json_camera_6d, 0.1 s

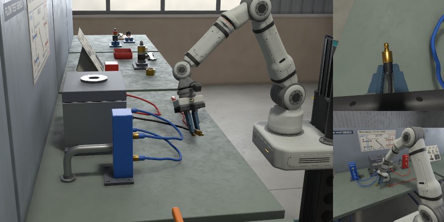R 104 68 1625, 21 98 -6, -85 15 -51, 15. Camera 630, 1 -95 -31
{"arm": {"position": [0.104, 0.068, 1.625], "rotation": [0.487, -0.157, -0.859, -0.848, 0.150, -0.508], "gripper": 0.015}}

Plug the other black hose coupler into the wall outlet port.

{"arm": {"position": [0.090, 0.060, 1.631], "rotation": [0.363, -0.138, -0.922, -0.920, 0.106, -0.378], "gripper": 0.000}}
